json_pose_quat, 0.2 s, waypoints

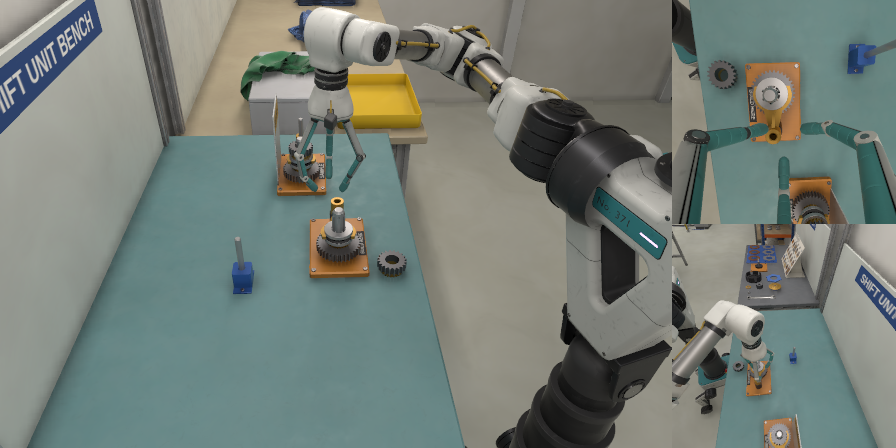R 331 -463 150, 3 2 -100, 68 -73 1, 49, tips 0 -31 199, 27 16 199, -27 15 199. Base. Camera 577 373 723, -24 -75 -62, -95 30 0
{"arm": {"position": [0.331, -0.463, 0.150], "rotation": [0.004, -0.930, -0.367, -0.019], "gripper": 0.049, "thumb": [0.000, -0.031, 0.199], "index": [0.027, 0.016, 0.199], "middle": [-0.027, 0.015, 0.199]}, "base": [0.000, 0.000, 0.000]}

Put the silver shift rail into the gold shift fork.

{"arm": {"position": [0.389, -0.439, 0.164], "rotation": [0.004, -0.928, -0.371, -0.012]}}
